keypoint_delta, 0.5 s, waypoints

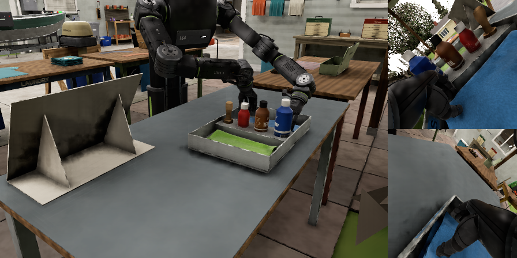R 216 401 1210, -7 99 -12, 52 14 84, 67, tips 12 -1 105, 17 78 106, 3 79 105, -10 78 102, -23 80 90. L 351 423 1053, -14 98 -16, 62 22 75, 26, tips 13 -20 104, 18 -58 105, 3 -59 105, -11 -59 102, -23 -60 92. Base. Camera 1260, 0 37 93, 100 0 0

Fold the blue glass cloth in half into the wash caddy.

R511511517518503527478495466t500518500i500479500m500483500r500483500l500481502 L498488499506501504498500496t500500500i500500500m500490502r500500500l500500500 B501500500
